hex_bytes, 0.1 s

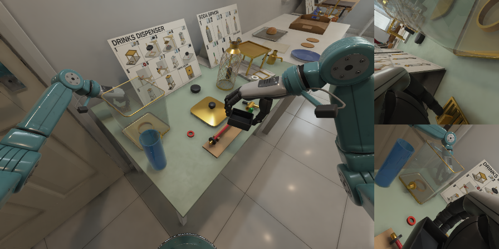R 159 299 282, -9 100 4, -89 -10 44, 59, tips 15 8 125, 21 82 125, 5 83 125. L -302 445 483, -6 97 24, -88 7 -48, 11, tips 15 -28 124, 15 -65 125, 6 -44 74. Base. Head 0 50. Camera 1227, 0 77 64, 100 0 0

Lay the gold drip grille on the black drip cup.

800800800800800800897800800800800800800800800800800800800800800800EF980080080080180F800800800800800800800800800
